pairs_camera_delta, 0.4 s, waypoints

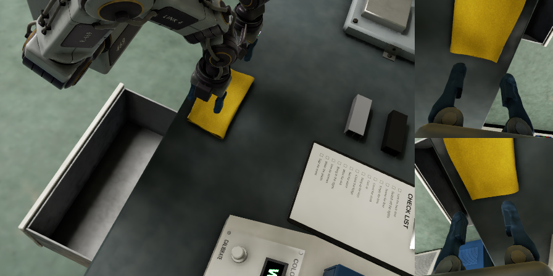R -4 -83 836, -15 46 87, 89 45 -9, 47. L 71 -214 918, -15 46 88, -89 -45 9, 47. Base. Camera 1303, 15 -46 -87

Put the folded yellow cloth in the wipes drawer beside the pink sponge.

R: position x=-22 y=+26 z=+76 rotation rx=-2.4 ry=+4.1 rz=-2.5 | L: position x=-27 y=+31 z=+71 rotation rx=-2.1 ry=+3.9 rz=-3.0
